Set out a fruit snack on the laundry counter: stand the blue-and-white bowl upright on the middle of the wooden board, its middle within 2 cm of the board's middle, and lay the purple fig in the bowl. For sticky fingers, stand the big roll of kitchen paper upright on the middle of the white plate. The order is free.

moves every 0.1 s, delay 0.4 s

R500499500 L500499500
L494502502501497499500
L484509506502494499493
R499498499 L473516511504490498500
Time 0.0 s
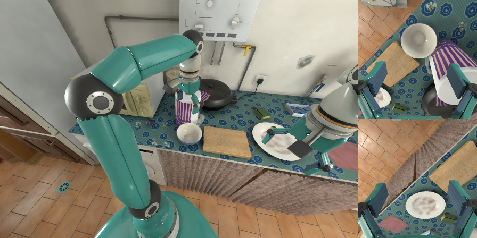C546 R572578287500600500444500583096e553542221 L508583347500600500444500583096e458535295

L465521515505486497488
L461524516506484496500
L460525517506484497490
L460525517507484497500
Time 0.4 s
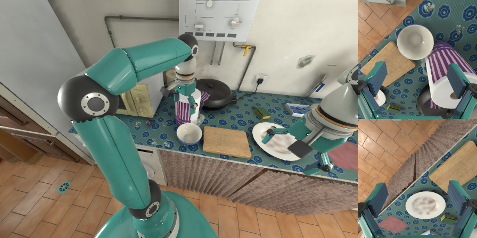C546 R573578287500600500444500583096e553542221 L504587349501600502439499579096e457535294

L460525517507483497495
L460524517506483497500
L459524518506484497495
L459525518507484497500
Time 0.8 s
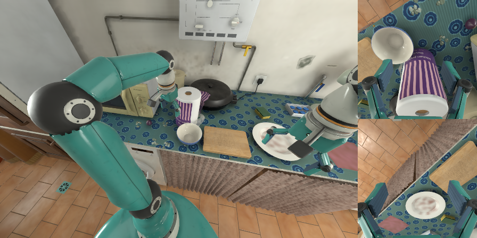C546 R573578287500600500444500583096e553542221 L487598356505599511422497562080e452534287

L460525517507483498496
L461526517506484498500
L463529518506485497500
L468534520505487498500
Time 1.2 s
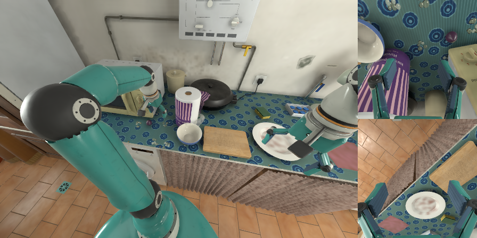C546 R573578287500600500444500583096e553542221 L469610364507598521409498541070e453533283

L476539519504490499500
L486537517503493499500
L494530513501497500503
L499519508
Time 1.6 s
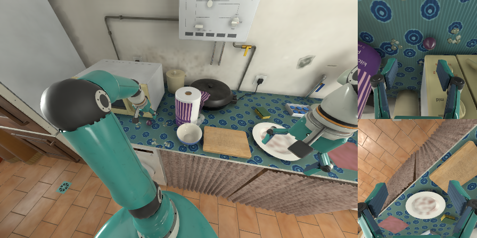C546 R573578287500600500444500583096e553542221 L453622372505595531402499518066e455534288

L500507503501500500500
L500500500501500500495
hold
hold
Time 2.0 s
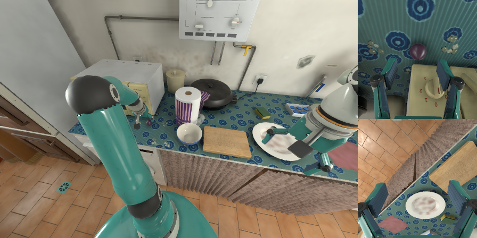C546 R573578287500600500444500583096e553542221 L448638378504594533401500510069e453538301

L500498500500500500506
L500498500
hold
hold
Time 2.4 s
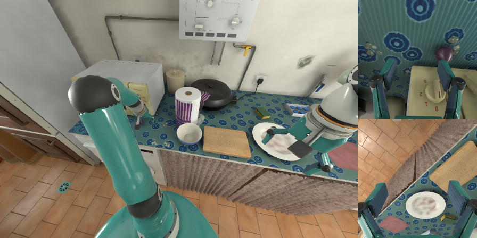C546 R573578287500600500444500583096e553542221 L448639378503594534401500510066e453539303

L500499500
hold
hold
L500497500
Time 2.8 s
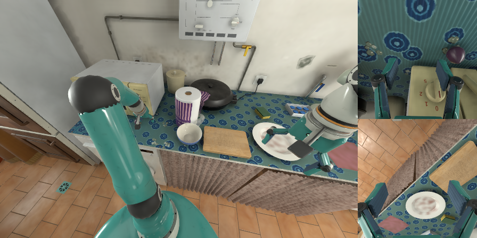C546 R573578287500600500444500583096e553542221 L448639378503594534401500510065e453539302

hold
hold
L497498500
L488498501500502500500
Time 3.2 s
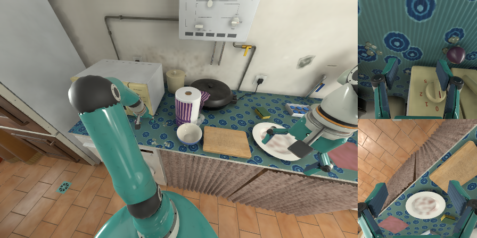C546 R573578287500600500444500583096e553542221 L448639378503594534401500510065e453539303

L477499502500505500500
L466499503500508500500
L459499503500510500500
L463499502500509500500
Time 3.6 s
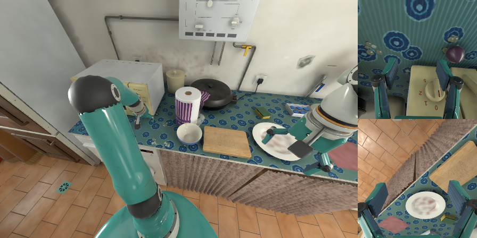C546 R573578287500600500444500583096e553542221 L447638379504594534401500511065e453539302

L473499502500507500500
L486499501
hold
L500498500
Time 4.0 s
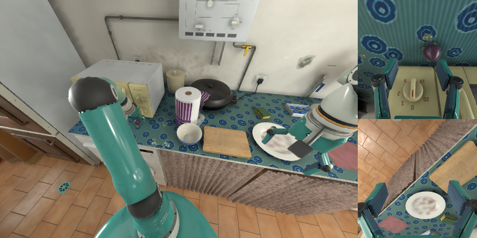C546 R573578287500600500444500583096e553542221 L432638380508594533403500522065e450541305

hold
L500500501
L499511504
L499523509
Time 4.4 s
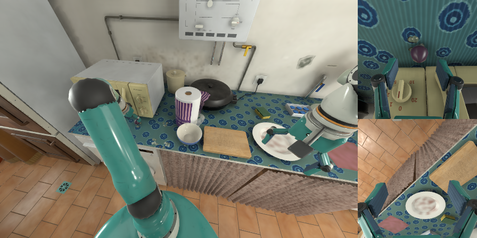C546 R573578287500600500444500583096e553542221 L427639380510594533404500527065e447543307

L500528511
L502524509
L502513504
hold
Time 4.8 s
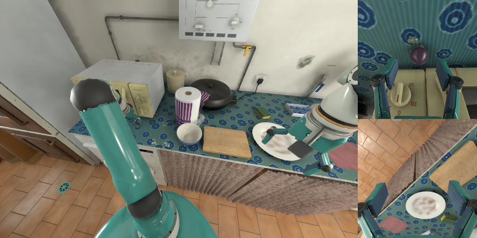C546 R573578287500600500444500583096e553542222 L427642382509594533404500527065e446544309

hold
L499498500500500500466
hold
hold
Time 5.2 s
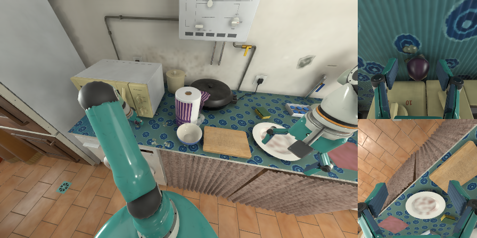C546 R573578287500600500444500583096e553542221 L427651385509594533404500527065e444549315

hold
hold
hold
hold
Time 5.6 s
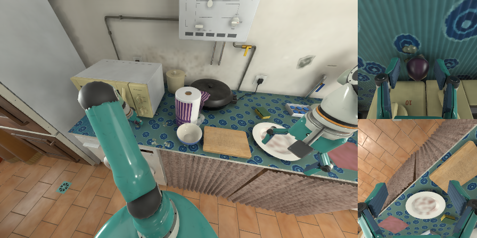C546 R573578287500600500444500583096e553542221 L427651385509594533404500527052e444550315

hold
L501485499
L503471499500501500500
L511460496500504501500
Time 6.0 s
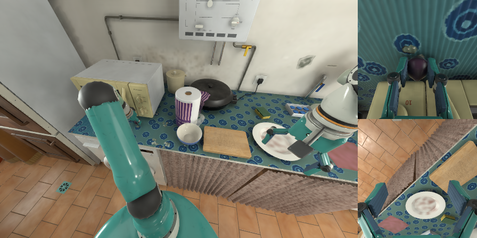C546 R573578287500600500444500583096e553542221 L427651385509594533404500527031e444549315

L521457492500506501500
L532462488499509500500
L541472484499512500500
L546480483499514501500
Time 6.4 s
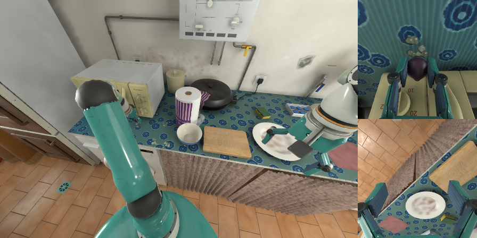C546 R573578287500600500444500583096e553542221 L428643384510594533404500528031e445547313

L548483482498514501500
L549484482498514500500
L549485482499514500500
L549485482499515500500
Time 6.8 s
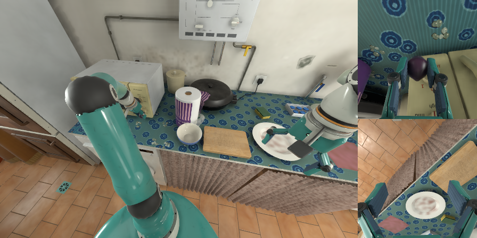C546 R573578287500600500444500583096e553542221 L443629379513594531409499542031e452539302

L549485482498515500500
L548485483498514500500
L548485482499514500500
L549484482499515500500
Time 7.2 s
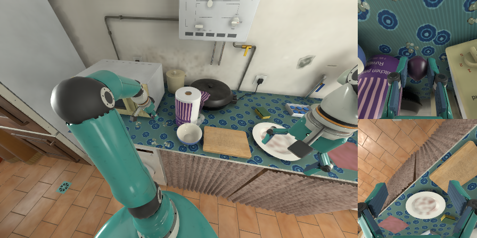C546 R573578287500600500444500583096e553542221 L465623371517595526420498560031e455535293

L549484482498515500500
L550487482498514500500
L549493483499514500500
L543509485499512500500
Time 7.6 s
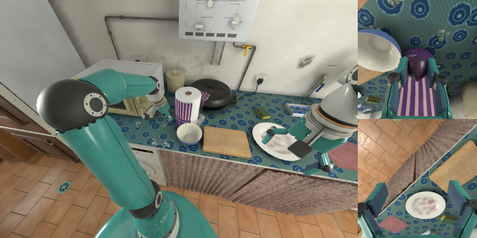C546 R573578287500600500444500583096e553542221 L486616363521596520435498576031e454534288

L534526488498510500500
L520532493499506499500
L507527497
L500515499
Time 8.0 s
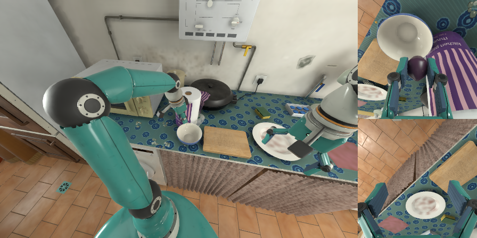C546 R573578287500600500444500583096e553542221 L509614355522597513454499589031e455535292

hold
L500499500
hold
hold
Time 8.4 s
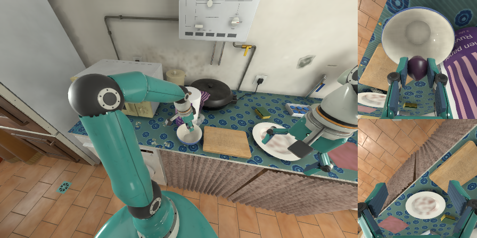C546 R573578287500600500444500583096e553542221 L514625353523597511459500591031e458536297

L500512499
L500527499
L500538500
L500541500
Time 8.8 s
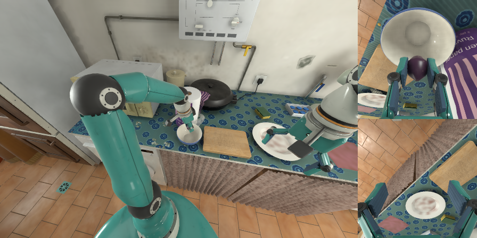C546 R573578287500600500444500583096e553542221 L514626353524597511458500591031e459536298

L499535499
L499523499500500500514
L499510500
hold
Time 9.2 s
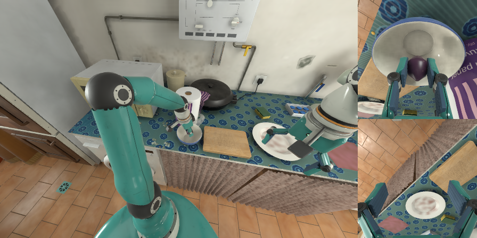C546 R573578287500600500444500583096e553542221 L514642353524597511459500591031e463539306

hold
L500498499
hold
hold
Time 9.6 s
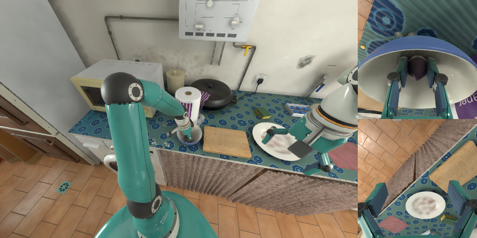C546 R573578287500600500444500583096e553542221 L514648353524597511459500591033e465541310

hold
L499487500
L500474499501501501500
L500463493502503503500
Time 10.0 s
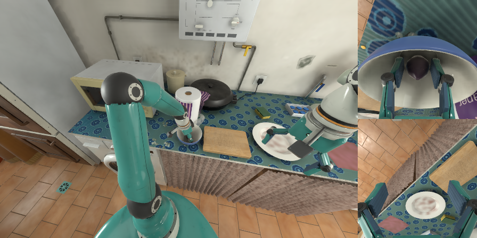C546 R573578287500600500444500583096e553542221 L514648353524597511459500591045e465541310

L500460487504505505500
L501469481506507508500
L502483477507509510500
L502492477508510511500
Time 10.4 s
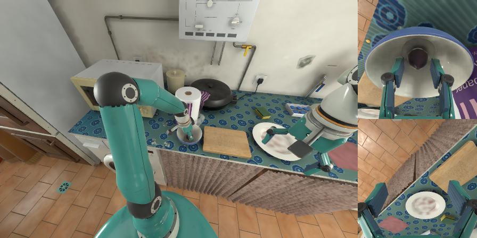C546 R573578287500600500444500583096e553542221 L514639351522597512460498592045e462538304

L502496477508510511500
L502498476508509511500
L502498477507509510500
L501498482506508508500
